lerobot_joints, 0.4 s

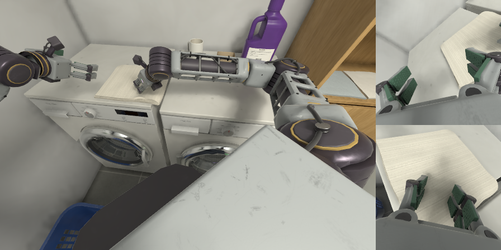R joints 66 62 -66 122 44 -71 58, 628 -225 36, 71 5 -70, 6 -100 0, 59. L joints 79 32 -71 96 56 -46 6, 728 -36 150, 68 -57 -47, -73 -59 -34, 112. Torso joints 191. Camera 86 -47 421, 50 -38 -78, -61 -79 0
{"right_j1.pos": 66.0, "right_j2.pos": 61.8, "right_j3.pos": -66.1, "right_j4.pos": 122.3, "right_j5.pos": 44.5, "right_j6.pos": -71.5, "right_j7.pos": 57.9, "right_grip.pos": 52, "left_j1.pos": 79.4, "left_j2.pos": 32.5, "left_j3.pos": -71.1, "left_j4.pos": 95.8, "left_j5.pos": 55.9, "left_j6.pos": -46.3, "left_j7.pos": 6.2, "left_grip.pos": 100, "t1.pos": 191.3}

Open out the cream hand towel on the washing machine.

{"right_j1.pos": 65.8, "right_j2.pos": 61.8, "right_j3.pos": -66.3, "right_j4.pos": 122.2, "right_j5.pos": 44.4, "right_j6.pos": -71.4, "right_j7.pos": 57.9, "right_grip.pos": 52, "left_j1.pos": 79.1, "left_j2.pos": 31.2, "left_j3.pos": -68.3, "left_j4.pos": 94.8, "left_j5.pos": 62.7, "left_j6.pos": -56.6, "left_j7.pos": 11.2, "left_grip.pos": 100, "t1.pos": 192.6}
